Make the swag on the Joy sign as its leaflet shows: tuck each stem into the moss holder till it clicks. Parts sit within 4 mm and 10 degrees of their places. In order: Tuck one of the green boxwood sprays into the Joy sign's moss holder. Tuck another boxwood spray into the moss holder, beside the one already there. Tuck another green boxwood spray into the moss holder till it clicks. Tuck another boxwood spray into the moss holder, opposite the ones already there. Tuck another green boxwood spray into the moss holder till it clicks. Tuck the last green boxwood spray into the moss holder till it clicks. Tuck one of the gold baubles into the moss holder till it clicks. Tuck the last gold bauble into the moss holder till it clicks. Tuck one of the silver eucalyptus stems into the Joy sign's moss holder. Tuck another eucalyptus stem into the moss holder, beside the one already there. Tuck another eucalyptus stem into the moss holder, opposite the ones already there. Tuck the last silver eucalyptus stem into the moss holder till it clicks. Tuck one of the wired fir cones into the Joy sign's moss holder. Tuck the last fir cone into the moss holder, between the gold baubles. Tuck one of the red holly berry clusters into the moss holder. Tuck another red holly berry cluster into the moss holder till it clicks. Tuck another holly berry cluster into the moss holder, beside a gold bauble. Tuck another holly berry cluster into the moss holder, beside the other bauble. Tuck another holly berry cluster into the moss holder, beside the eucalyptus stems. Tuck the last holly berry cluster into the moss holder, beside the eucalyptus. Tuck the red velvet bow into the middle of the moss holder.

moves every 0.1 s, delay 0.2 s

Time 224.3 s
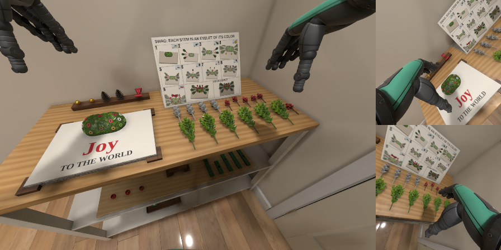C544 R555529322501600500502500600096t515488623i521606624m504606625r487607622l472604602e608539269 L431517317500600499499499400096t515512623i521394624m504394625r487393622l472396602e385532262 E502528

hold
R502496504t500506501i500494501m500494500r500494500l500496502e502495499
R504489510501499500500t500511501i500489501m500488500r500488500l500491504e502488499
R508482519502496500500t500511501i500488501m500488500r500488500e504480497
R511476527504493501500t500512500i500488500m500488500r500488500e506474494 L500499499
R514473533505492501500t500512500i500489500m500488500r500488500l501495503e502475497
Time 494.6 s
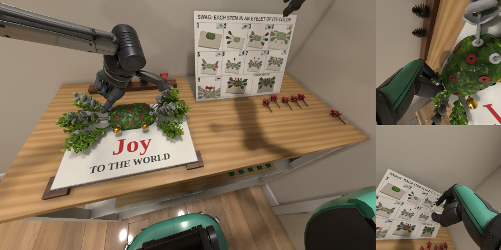C552 R555508345505587550510450586011t515529624i515565625m506544574r490540566l479539559e621516267 L440572321447572455533468411000t514463625i516447626m507455564r490458557l478459552e416499266 E486536

Lt500503500i499497501
Lt501505500i499492501m500500502r500501501l500501501
Lt501505500i498487500m500501505r500501504l501502503
Lt501502500i499491499m500502507l501503503
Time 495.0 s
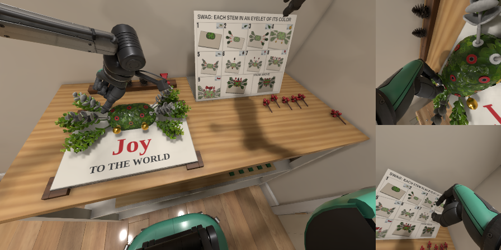C552 R555508345505587550510450586011t515529624i515565625m506544574r490540566l479539559e621516267 L440573321447572455533468411001t514467625i516446626m507455564r490458557l478459552e416499266 E486536

Lt501499500i500497499m500501507l501501505
Lt500497500m500501504r500502504
Lt500498500m500500502l500500502
L501498500m500500502r500501503l500500502
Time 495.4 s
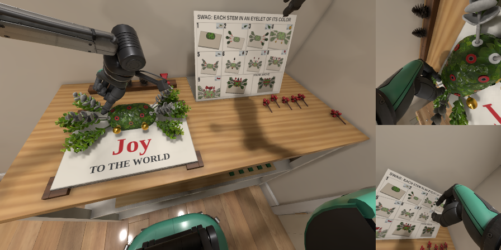C552 R555508345505587550510450586011t515529624i515565625m506544574r490540566l479539559e621516267 L440573321447572455533468411006t515468625i515438626m507457572r490459561l479461556e416499266 E486536

L505493504r500500502l500500502
L509487508t500501500i499499500
L510479514501500500500t500505500i499495500r500500502
L508472520503500500500e514491502
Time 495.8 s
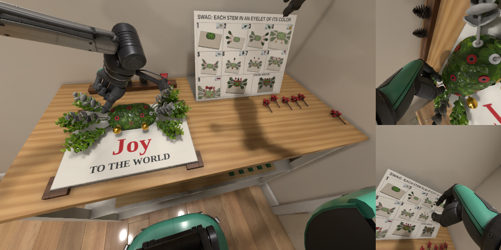C552 R555508345505587550509450586011t515529624i515565625m506544574r490540566l479539559e621516267 L441571322447572455533468411004t515467625i516439626m507457574r490460565l479461559e418499267 E486536

L503467525506501499500r500499501e509489498
L499464528509502497500e505490497
L496465528509503497500e503492497
L495468526509503498500e502493497
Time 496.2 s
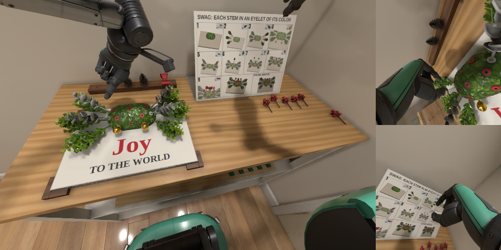C552 R555508345505587550510450586011t515529624i515565625m506544574r490540566l479539559e620516267 L444557333448576461531474409011t515472625i515435626m507457574r490460566l479461559e421495266 E486536

L496473522507502498500e502495498
L497480517505501498500
L498490509
L499496503
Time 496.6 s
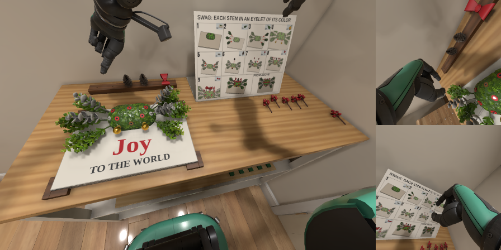C552 R555508345505587550510450586011t515529624i515565625m506544574r490540566l479539559e621516267 L442546343450581470528482406011t515472625i515435626m507457574r490460566l479461559e423493266 E486536

hold
hold
Li500500499
Lt500504501i500494501m499500504
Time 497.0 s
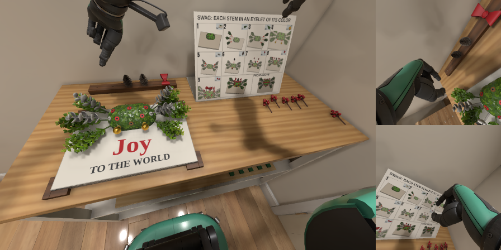C552 R555508345505587550510450586011t515529624i515565625m506544574r490540566l479539559e621516267 L442545343450581471528483405011t515472625i515435626m507457574r490460566l479461559e423493266 E486536

Lt500516502i499481502m499496521
Lt500530501i505469501m497475542
Lt501534498i505471498m497447544
Lt501525496i508479496m500448527
Lm503462508
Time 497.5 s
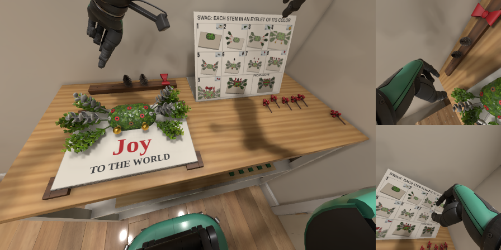C552 R555508345505587550510450586011t515529624i515565625m506544574r490540566l479539559e621516267 L442545343450581471528483405066t515500626i518405627m503433618r490460566l479461559e423493266 E486536

Li504495499m503483500
hold
hold
L503504507501500500500t500490501i500510501m500506500
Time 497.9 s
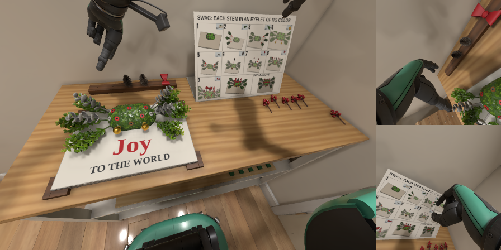C552 R555508345505587550510450586011t515529624i515565625m506544574r490540566l479539559e621516267 L442545343450581471528483405096t515512623i524394624m506395626r490460566l479461559e423493266 E486536

L507509515502500500500t500485501i500515501m500512500
L510516524505501499500t500485501i500513500m500512500
L512522530508502498500t500488500i500511500m500512500
L512527535509503497500t500488500i500511500m500512500
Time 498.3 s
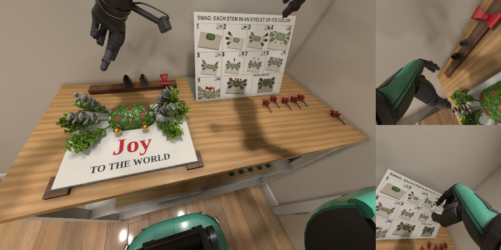C552 R555508345505587550510450586011t515529624i515565625m506544574r490540566l479539559e621516267 L443548348450582472528485405080t515500624i524407625m506403625r490460566l479461559e426496269 E486536

L512530536510503497500t500494500i500506500m500512500e517520514
L509530532509502498500t500495500i500505500m500505500
L506528525507502498500t499500500i500501500m500500499
L500524514t500495500i500503500m500501500r500500498l500500499
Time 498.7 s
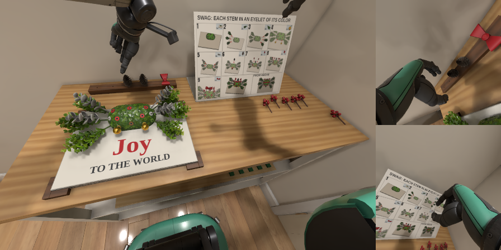C552 R555509345505587550510450586011t515529624i515565625m506544574r490540566l479539559e621516267 L448561364452587485524497403056t515489624i524418625m506418625r490460566l479461559e433505275 E486536

L495517505t500499500i500501500m500502500r499500500l501500500e493515503
L495508500t500498500i500502500
L498503499t500501500i500499500r500500501l500500501
Li500499500
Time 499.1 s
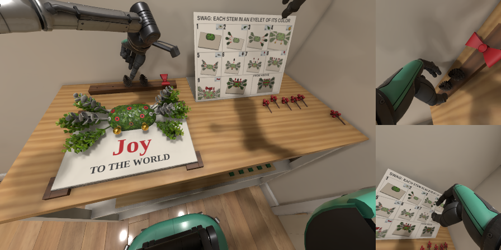C552 R555508345505587550509450586011t515529624i515565625m506544574r490540566l479539559e621516267 L447569367453587488523499403051t515486624i524420625m506419625r490460566l479461559e433511277 E486536

Li500499500
hold
hold
L495507500
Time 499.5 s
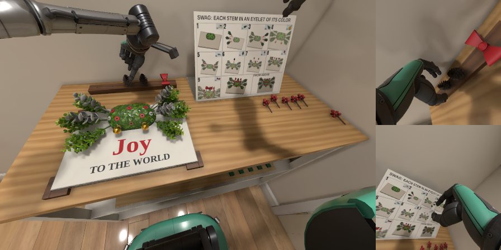C552 R555508345505587550510450586011t515529624i515565625m506544574r490540566l479539559e621516267 L447569368453587488523500403052t515487624i524419625m506419625r490460566l479461560e433511277 E486536

L490514500
L488518500
L489518499
L492514498
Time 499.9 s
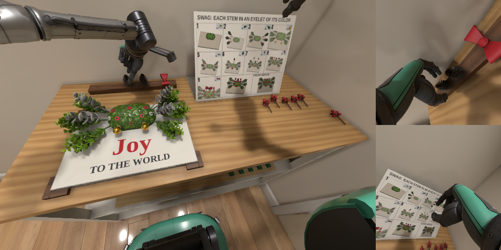C552 R555508345505587550509450586011t515529624i515565625m506544574r490540566l479539559e621516267 L444574368453588488523500403052t515487624i524419625m506419625r490460566l479461560e431513277 E486536

L494509498
L497504499
hold
L500500500
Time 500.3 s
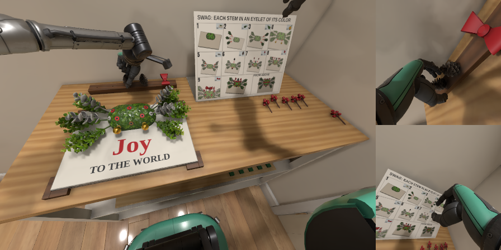C552 R555508345505587550510450586011t515529624i515565625m506544574r490540566l479539559e621516267 L441578367453587488523500403052t515487624i524419625m506419625r490460566l479461560e428515277 E486536

Lt500495500i500505500m500505500
hold
Lt500495500i500505500m500505500
Lt500496500i500505500m500505500
Lt500496500i500505500m500505500
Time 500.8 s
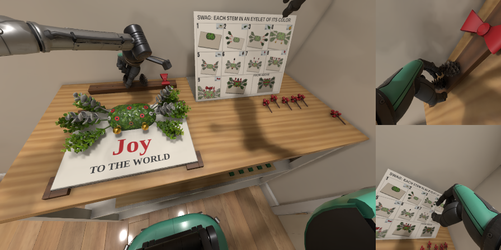C552 R555508345505587550510450586011t515529624i515565625m506544574r490540566l479539559e621516267 L441578367453587488523500403042t515482625i524425625m506425625r490460566l479461560e428515277 E486536

Lt500496500i500505500m500505500
Lt500496500i500505500m500505500
Lt500496500i500505500m500505500
Lt500495500i500505500m500499500
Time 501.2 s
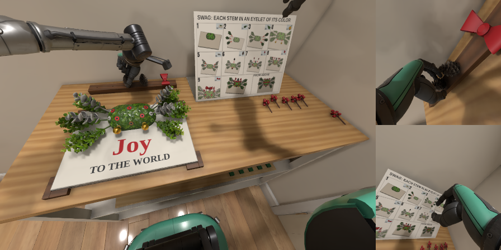C552 R555508345505587550510450586011t515529624i515565625m506544574r490540566l479539559e621516267 L441578367453587488523500403032t515478625i524431625m506430626r490460566l479461560e428515277 E486536

Lt500498500i500501500m500501500
Lt500492498i499503499m500505498r500500499l500500499
Lt501486496i499506498m500509497r500500497l501500497
Lt501486496i499507498
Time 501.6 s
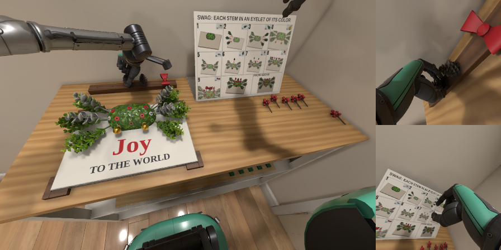C552 R555508345505587550510450586011t515529624i515565625m506544574r490540566l479539559e621516267 L441578367453587488523500403029t516476624i524433625m506430625r490460566l478461559e428515277 E486536

Lt501485496i499507498m500509497r500500497l501499497
L500497500i499507498r500500497l501500497
L500494500r500500497l500500498
L500488500t500485496m500509497r500500497l500500498
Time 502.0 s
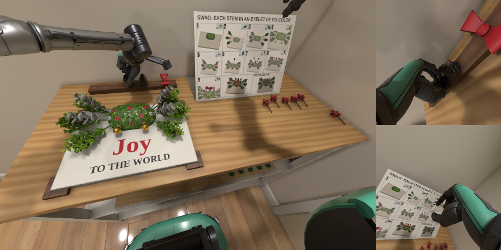C552 R555508345505587550510450586011t515529624i515565625m506544574r490540566l479539559e621516267 L441578367453587488523500403028t516475624i524434625m506431625r490460562l479461555e428515277 E486536

L500482500t500484496i499507498r500500497l500500498
L500479500m500510497l500499498
L500481500t501484496r500499498l500499498
L500487499e501490497
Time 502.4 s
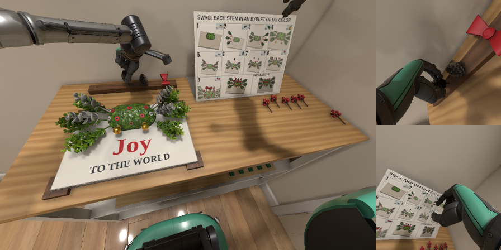C552 R555508345505587550510450586011t515529624i515565625m506544574r490540566l479539559e621516267 L442571367453588489523500403027t515475624i524434625m507431625r491460558l479460553e428512276 E486536

L499494499e501493498
Lt501483496m499510497r499499499l500499499e500498499
hold
hold
